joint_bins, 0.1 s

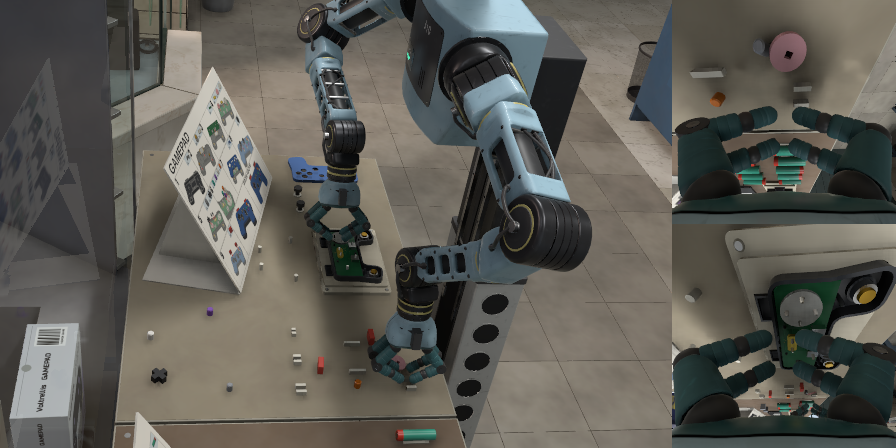R joints 45 37 -107 120 30 -56 -79, 216 -15 39, 2 33 -94, -100 5 0, 19, tips 19 -18 109, 19 18 109, -19 17 109, -19 -17 109. L joints -33 82 -41 130 14 -63 71, 146 363 28, 2 25 -97, -100 5 -1, 12, tips 19 15 107, 19 -14 108, -19 -12 107, -19 12 107. Torso joints 892. Base. Camera 520 1326 1069, -18 -79 -58, -98 13 12

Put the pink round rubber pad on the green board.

128 139 126 133 126 132 126 51 128 128 128 128 128 128 128 128 128 128 128 128 139 105 122 127 119 106 118 14 128 127 128 128 129 127 128 130 127 128 126 127 128 128 128 128
